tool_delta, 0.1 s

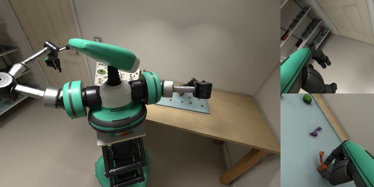R 423 798 988, 0 100 -1, -30 1 95, 1, tips 15 35 124, 16 58 125, 7 44 69, -10 41 61, -21 39 56. L -599 504 879, 0 100 0, 75 0 -66, 45, tips 15 -16 124, 24 -76 125, 6 -77 125, -10 -40 66, -21 -39 59. Base. Camera 835, 2 63 77, 100 -3 0

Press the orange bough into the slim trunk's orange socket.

R503502469500500485499t501510497i501490497m500500498r500500498l500500498 L500500500500500500501t500500500i500500500r500500500l500500500
